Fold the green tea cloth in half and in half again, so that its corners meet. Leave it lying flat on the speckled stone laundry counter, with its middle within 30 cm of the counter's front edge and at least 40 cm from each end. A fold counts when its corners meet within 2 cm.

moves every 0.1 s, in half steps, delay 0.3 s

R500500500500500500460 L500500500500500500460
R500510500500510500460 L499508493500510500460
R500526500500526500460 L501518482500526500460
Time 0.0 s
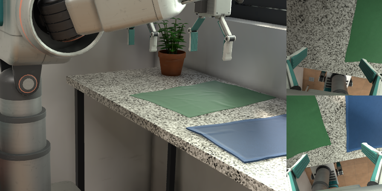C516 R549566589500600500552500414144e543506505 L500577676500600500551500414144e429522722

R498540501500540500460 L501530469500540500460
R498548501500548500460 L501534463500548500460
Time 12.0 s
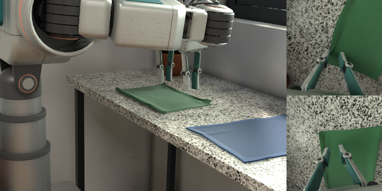C516 R540598630506600499427504432028e544538546 L522603676504600500427502431028e444561705

R423492525497450487500 L494488502499452493500
R420494530496450488500 L491488505499452493500
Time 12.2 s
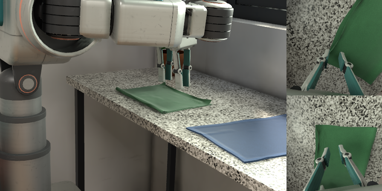C516 R535596630509600499434506425028e544536548 L522602676505600499435503424028e443561706

R419494536496450488500 L488488507498452494500
R418496542496452488500e470484565 L488488507497452492500
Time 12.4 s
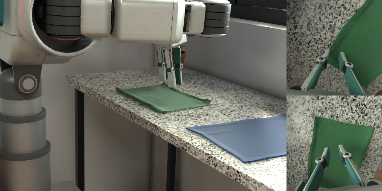C516 R527595632514599500448507415028e543534551 L522601676508600500448504414028e443560707

R419498546497452487500 L488492507497452492500
R422498549497452487500 L488494507497452492500
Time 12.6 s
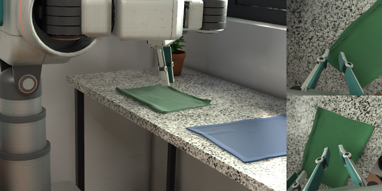C516 R521595635517598501460508409028e541532555 L521600677510600501461505408028e441559708

R423498551497452487500 L489494509498452494500e482494516
R427500555496452488500 L487496510498452494500
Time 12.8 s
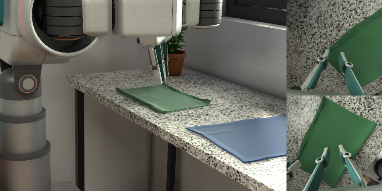C516 R516595637520598502470508405028e539530560 L521599677511599502470505405028e440557710

R431502557496452488500 L486498511498452494500
R435506559496450488500 L486500511498452494500
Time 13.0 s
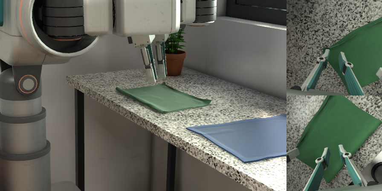C516 R508594642524597504487508401028e536529565 L520598678513599503487504401028e438557712

R434510562499450488500e450494560 L483502511498452494500
R436514564499450488500e447502559 L482502509498452494500
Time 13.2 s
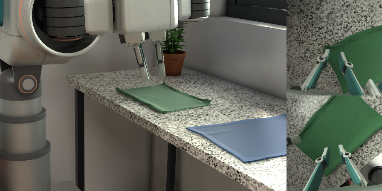C516 R502594646527596506500507400028e533527571 L519598679515599504500504400028e437556713

R437516565499452488500e448502554 L482504509498452494500
R442518566497454487500e445504553 L482504509497452492500
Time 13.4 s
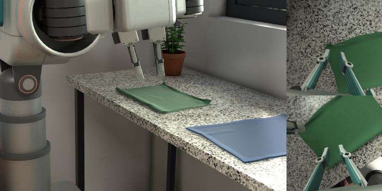C516 R497595651529595509514505401028e529525577 L517598680516599505514503401028e436555715

R450516560499458488500 L483504508498456494500
R467512542499472493500 L487504506499470496500
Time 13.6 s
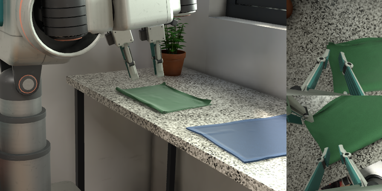C516 R491596656530594512528503404028e524525581 L516598681517598507527502404028e434554716

hold
hold
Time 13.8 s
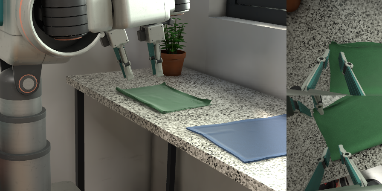C516 R487597662532593515540501408028e520525586 L514598682518598509540501408028e433554717

R498500501500498500500 L500500500
hold
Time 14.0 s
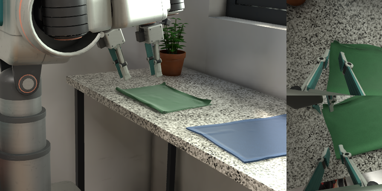C516 R484598665533593518548500412028e516526589 L513599682518598510548500412028e431553718

hold
R509530488500494500500 L509530505500494500500
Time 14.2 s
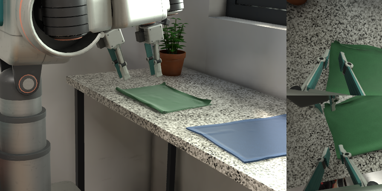C516 R484599666533593518548500412028e516526590 L513599682518598510549500413028e431553718

R514558479500490500500 L516558510500490500500e502542486
R514570479 L513570510500490500500
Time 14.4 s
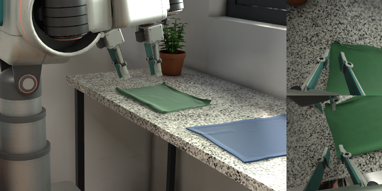C516 R484598666533593518549500413028e516526590 L513599682518598510549500413028e431553718

R509558488 L511556507
R502534496500498500500 L502530503
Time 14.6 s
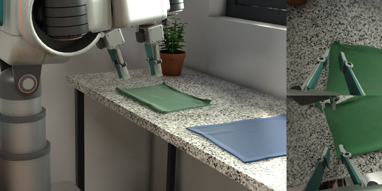C516 R484600665533593519550500413028e516526590 L514600682518598510550500413028e431553718

hold
hold
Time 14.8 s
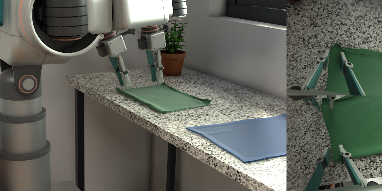C516 R486607663532593519552500415028e518529588 L515607683517598511552500415028e432557717

hold
hold
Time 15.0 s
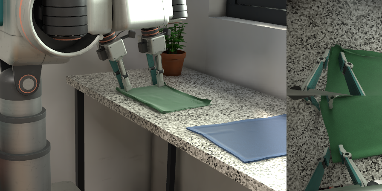C516 R485608663532593520553500415028e519531588 L515609683518598511553500415028e431560716

R502510499500500503473 L500506500500500500472
hold
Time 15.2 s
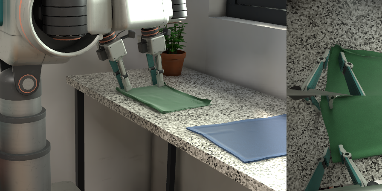C516 R485608663532592520553500415028e519531588 L515609683518598511553500415028e431560716

hold
hold
R500506500500500500500
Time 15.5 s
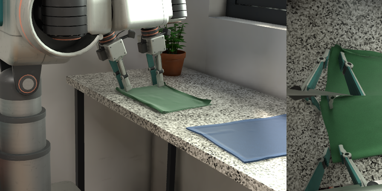C516 R485608663533592520553500415028e518531588 L515609683518598511553500415028e431560716

hold
hold
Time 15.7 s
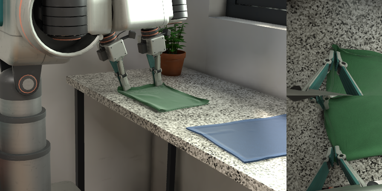C516 R486609663532593520553500415003e519532587 L515609683518598511553500415003e431560716

hold
R503486495 L505484496
R507464487 L509462488
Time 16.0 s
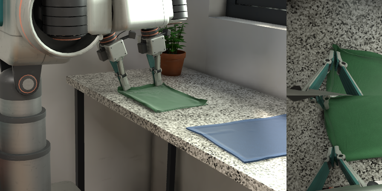C516 R486609663532593520553500415003e519532587 L515609683518598511553500415003e431560716

R517436474e524462476 L517434474
R525414457 L526414459500498500500
R535404444 L535404444
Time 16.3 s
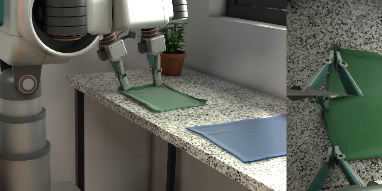C516 R486608663532593520553500415003e519531587 L516608683518598511553500415003e431560716

R542402434498498501500 L543402435
R547406424 L547406424500498500500e574424452
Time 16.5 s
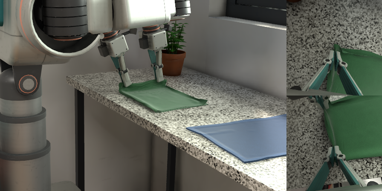C516 R487603661532593520553500415003e521529586 L517603681518598511553500415003e433557716

R551412419 L551414419e574430442
R551428419499498498500 L551428419500498500500e570442437
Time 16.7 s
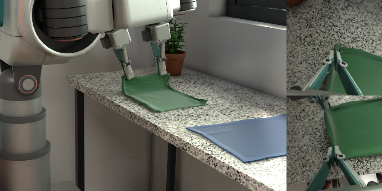C516 R490595656532593521553501415003e524524582 L520595677518598511554500416003e437551715

R547444427 L547444427e560452440
R532466450 L532466450e539470459
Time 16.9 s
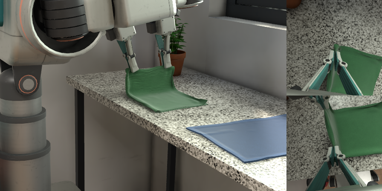C516 R494587650531593521554501416003e528518576 L523587670518598511554500416003e443545711

Le521484478
hold
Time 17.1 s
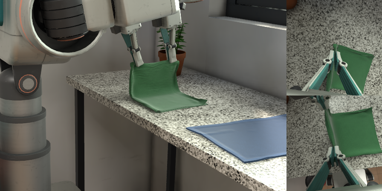C516 R498581643531593521554501416003e532514569 L528581664517598511554500416003e449539706

hold
hold
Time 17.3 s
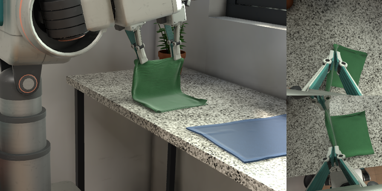C516 R501578639531593521555501416003e535511563 L530579659517598512555500416003e453536702

hold
R500500500 L500500500
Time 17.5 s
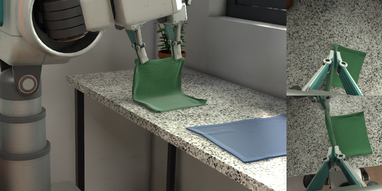C516 R501578639532593521555500416003e535511562 L531578659518598511555500416003e454535701

hold
R505502483 L505502483
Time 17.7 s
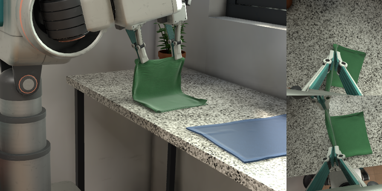C516 R501578639532593520555500416003e535511562 L531578659518598511555500416003e454535701

R514504453 L516504452
R525520422e535516431 L526520421e541508442
R534544402e544532414 L537544399e550524425
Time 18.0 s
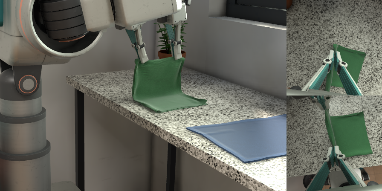C516 R501578639532593521555500416003e535511562 L531578659518598511555500416003e454535701

R541572397498500501500 L542572395e550546415
R544592404 L547592402e545560411
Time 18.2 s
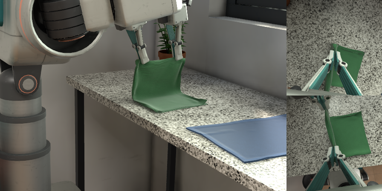C516 R502578635532592521555500416003e536511560 L532579655518598511555500416003e455535700

R546600413 L549600410
R546602420 L548600416
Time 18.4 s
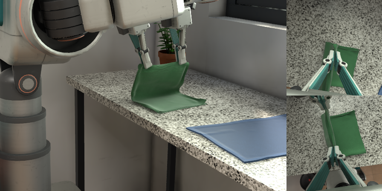C516 R505582627532592521555500416003e540512553 L535582647517598512555500416003e459536694

R541592432 L543592428
R533574446 L537576443
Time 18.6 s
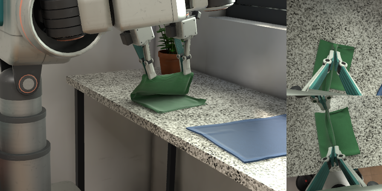C516 R507587621532593521555500416003e543517546 L537588641517598512555501416003e463540687

R523550461 L526552462
R514528479 L515528480
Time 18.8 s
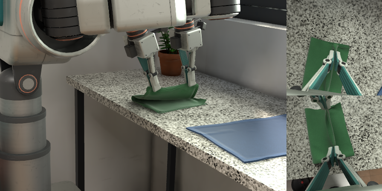C516 R511596614531593520555500416003e546522539 L541596634517598512555501416003e466545679

L507512492
hold
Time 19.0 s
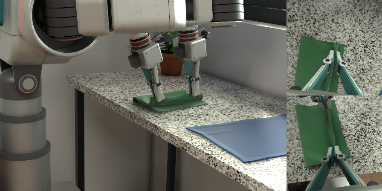C516 R515604609531593521555500416003e547526533 L545604628517598512555501416003e467549673

hold
hold
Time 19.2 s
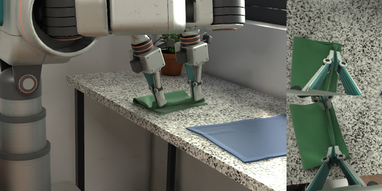C516 R516606607531593521555500416003e547527530 L546606626517598512555500416003e468551670

R505500496500494500500 L502500503500494500500
R511500494500488500500 L503500508500488500500
R517500492500484500500 L505500509500484500500
